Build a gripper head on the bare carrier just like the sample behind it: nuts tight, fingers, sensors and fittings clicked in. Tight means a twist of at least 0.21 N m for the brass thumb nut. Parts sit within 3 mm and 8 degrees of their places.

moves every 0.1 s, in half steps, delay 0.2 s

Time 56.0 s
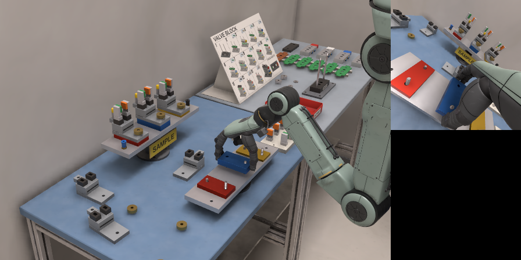C530 R534706556500600500416500555094t519501649i531614650m508614650r487551567e613698493

R502510499
R501510497
R499508498
R500508500
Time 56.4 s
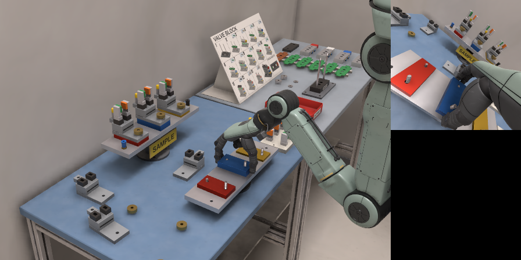C530 R534709556500600500416500555094t519501649i531614650m508615650r487551567e614697492

R500510500
R499508498t501524500i499489501
R499506498
hold
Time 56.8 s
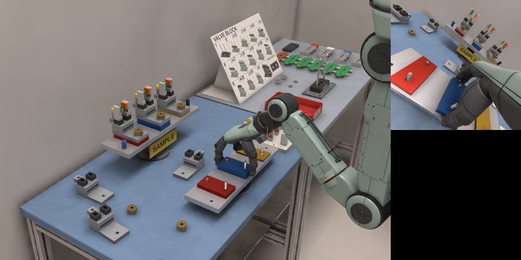C530 R534711556500600501416499555094t519501649i531614650m508614650r487551567e615697491

R500506500
Rt502523501m500489500
R500498500500500500500
Rt502522501
Ri500490501
hold
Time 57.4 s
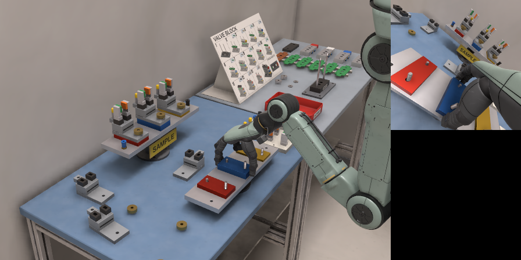C530 R534711556499600501416499555095t519501649i530614650m508614650r487551567e615697490

hold
hold
R499498498499500498500t501519500i500491501m500491499
R499500498t500508501i500496501m500496500
R500498500t500499500i500501500m500501500
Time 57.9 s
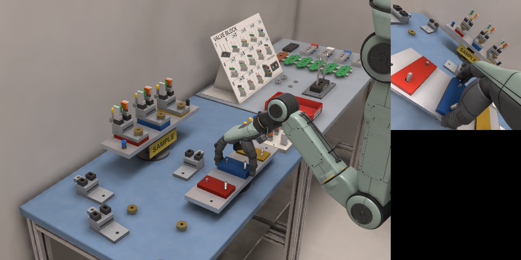C530 R534711556500600501416499555095t520501649i531615650m508614650r487551567e615697491

hold
Ri500501500m500501500
R500494500t500499500i500501500m500501500
R500486500t500498500i500502500m500502500
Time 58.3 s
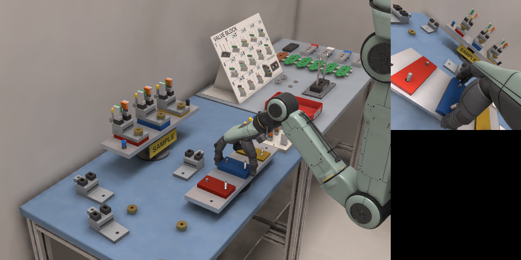C530 R534711556500600500416500555098t520499649i531616650m508616650r487551567e615697491

R500478500t500496500i500503500m500504500
R500478500m500503500r500499501
R500480500t500497500i500501500m500501500r500498506
hold
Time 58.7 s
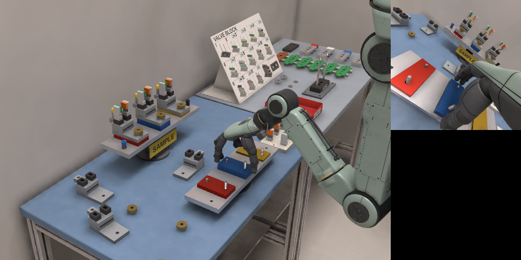C530 R534708556500600501416500555104t519496649i531619650m508619650r487551567e613698492

Rt500499500r500499506
R500500500r500499507
Rr500499506
hold
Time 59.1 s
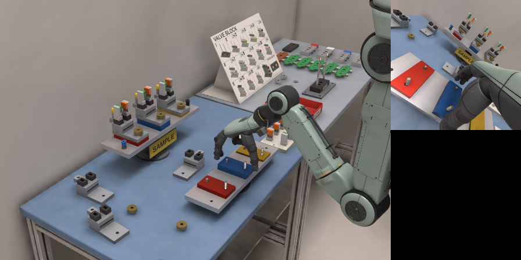C530 R534706555500600500416500555107t519493649i531619650m508619650r487549574e612698493

Rt500499500i498501500m500492499r500500502
Rt500497500i495503500m499467492
Rt500495499i492505499m499441467
Rt500495499i492504499m500445449
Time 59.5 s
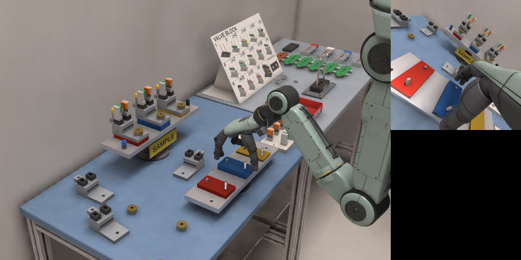C530 R534706556500600500416500555106t519493649i530620650m508615649r487548579e612698494

Ri493502499m503468451
Rm502490476
Rm500497492
Ri500501500m500499495
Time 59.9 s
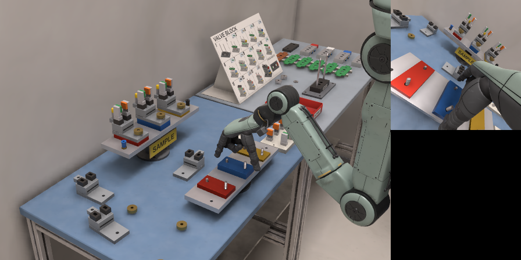C530 R534706556500600500416500555083t519487648i520624649m508554596r487548579e612698494

R497498499t500501501i500494502m500500495
R487494493t500505501i500490502
R472490485500502500500t500508501i500488501
R450488477t500511501i500489500
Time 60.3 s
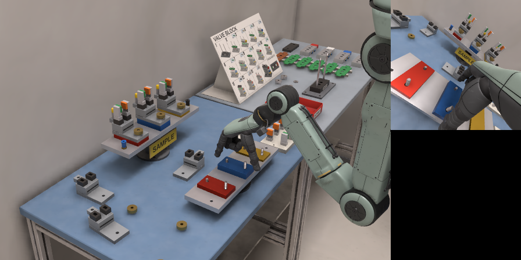C530 R534705555500600500416500555081t519487647i519622649m508552590r487548579e612698494

R431490466498502501500t500510501i500498500
R413492458498502501500t500507500i500497500
R401494452500504500500i500501500
R394494447t500504501i501488500m500500498r500500499
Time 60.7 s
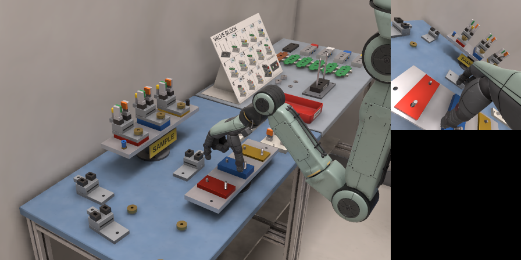C530 R521703549500600500417500556062t519500650i519611650m508552590r487548579e607697498

R391496446499502503500t500498499i500501499m500501500r500500501
R391498446499502503500t500501499i500500499
R391498446499504503500t500499499m500500501r500500501
R389500447t500501500i500497500
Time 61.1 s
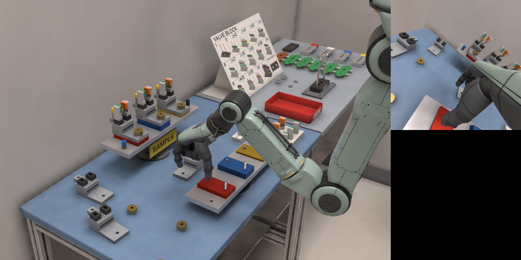C530 R498702538501600500419501558058t519502649i520606650m508553589r487548579e593696502

R389502447501502502500t500502500i500500501
R392502448501504502500
R392504448499504503500i500502500
R393506450
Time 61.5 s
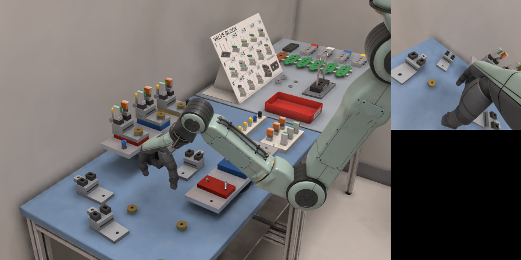C530 R473702526501600500420500560058t519503649i520607650m508552590r487548580e575691501

R396508453499502503500
R407508456499504503500
R419510461
R431512468
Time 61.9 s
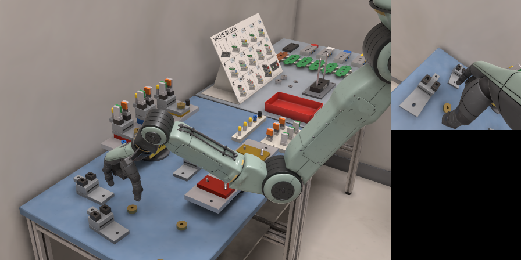C530 R450704515501600500422501562057t519504649i520608650m508552590r487548580e557682497

R447514476501502502500
R463516485
R478516493
R490510498499500503500
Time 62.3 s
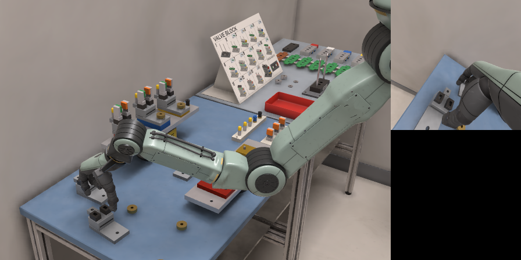C530 R436707508501600500423501564057t519504649i520609650m508552590r487548580e545674494

hold
hold
hold
R503518501
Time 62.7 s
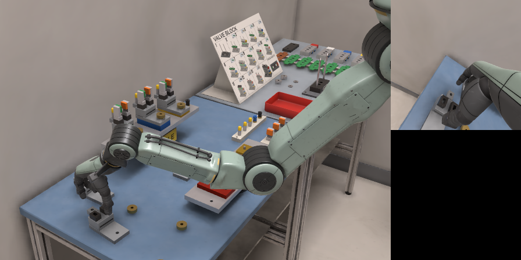C530 R434708507500600500423500564057t519504649i520609650m508552590r487548580e544672493

R504536503
R505542504
R504534503
R503528501
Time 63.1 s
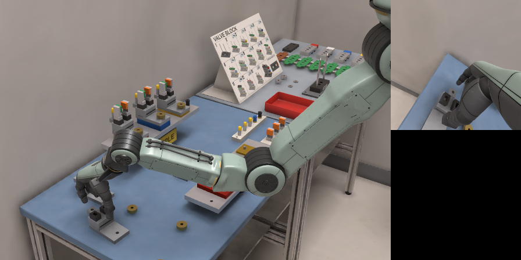C530 R435713507500600500423500564057t519504649i520609650m508552590r487548580e545674493

R502520499
R500510500
hold
hold
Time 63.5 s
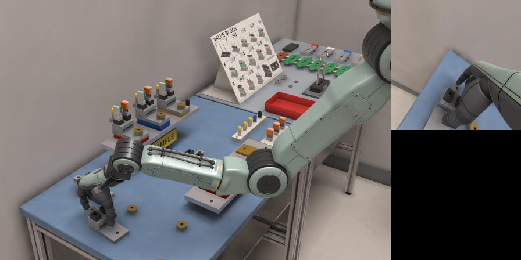C530 R435719507500600500423500564057t519504649i520609650m508552590r487548580e546675493

hold
Rt500503500i500496500
Rt500507500i500492500
Rt500510500i500489500
Rt500511500i500489500
Rt500510500i500495500
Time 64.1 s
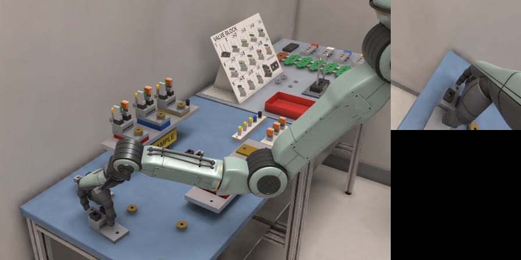C530 R435719508500600500423500564053t520507649i520605650m508552590r487548580e547675493

Rt500502500i500496500
Rt500511499i501487499m500500497r500500497
Rt501521497i502477497m500499496r500500496
Rt502524497i503474496
Rt502527496i503472495m500500496r500500496
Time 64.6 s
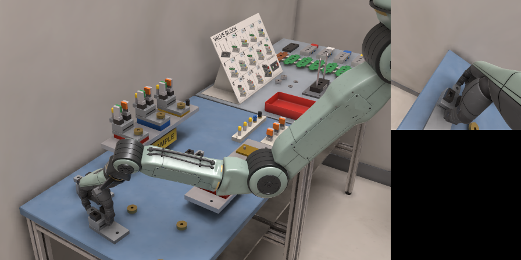C530 R435719507500600500423500564042t519514649i519598650m508552589r487548580e547675493

Rm500500496
R500500500m500500496r500500497
Rm500500496r500501497
hold
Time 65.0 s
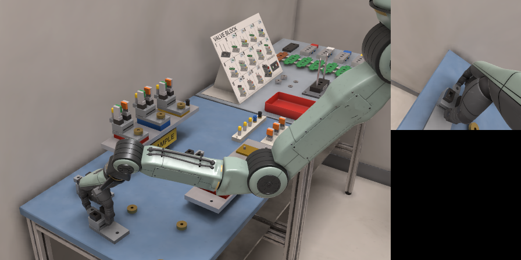C530 R435719508500600500423500564041t519515649i519596650m508552584r487549574e547675493

Rm500500496r500501497
R501490502
R503474501m500501497r500501497
R517456507500498500500
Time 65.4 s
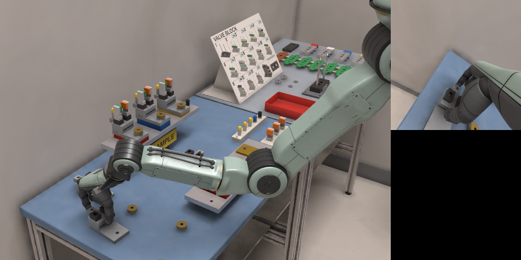C530 R435719508500600500423500564041t519515649i519596650m508552579r487550571e547675494

R542446516
R567444528498498501500t501527496m500501499r500501499
R585448537500496500500
R594454541499496498500
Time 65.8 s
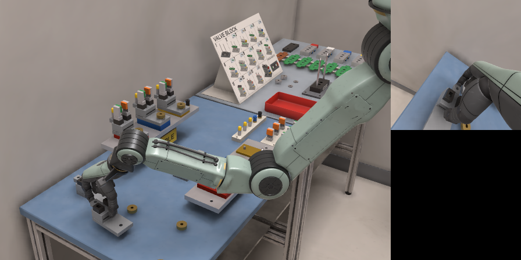C530 R439712509500600500422500563041t520514649i519596650m508553576r487550568e549677494

R605460545499496498500
R611462548499496498500
R615466548500496496500
R616466550500496496500
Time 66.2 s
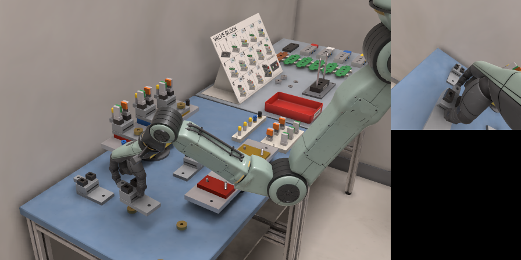C530 R459701518498600500421499561042t520514649i519596650m508554576r487551568e563686498

R614470549
R611476548499496498500
R602480544
R590486539500498496500
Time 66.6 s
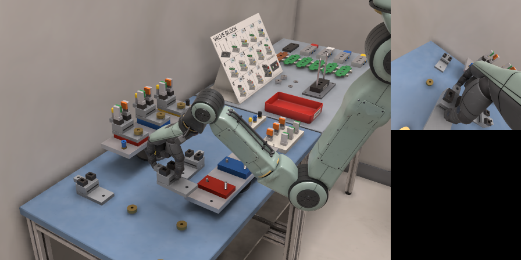C530 R484694529498600500419499558042t519514649i519596650m508554576r487551568e578692501

R575494531500498496500
R557502522
R532512513499498498500
R513516507
